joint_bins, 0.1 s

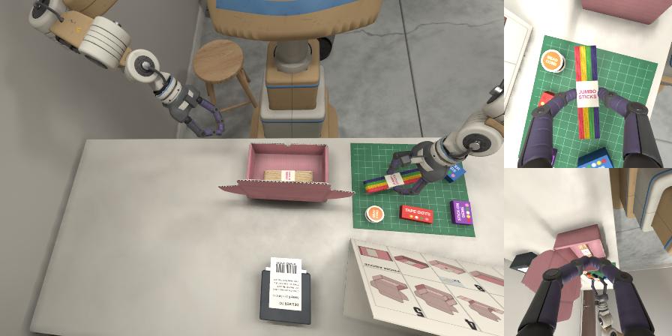R joints 63 59 -64 129 -66 -6 -7, 342 -186 970, 19 52 -83, -94 35 1, 0, tips 0 -4 146, 0 7 147. L joints 82 48 -102 88 -54 6 146, 433 278 868, 10 -33 -94, -96 -27 -1, 27, tips 0 21 146, 0 -22 146. Torso joints 549. Base. Camera 659 20 1573, -33 -16 -93, -8 99 -15

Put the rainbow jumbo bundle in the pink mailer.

128 128 128 128 128 128 128 0 128 128 128 128 128 128 131 123 131 134 123 128 133 24 128 128 128 128 128 128 128 128 128 128
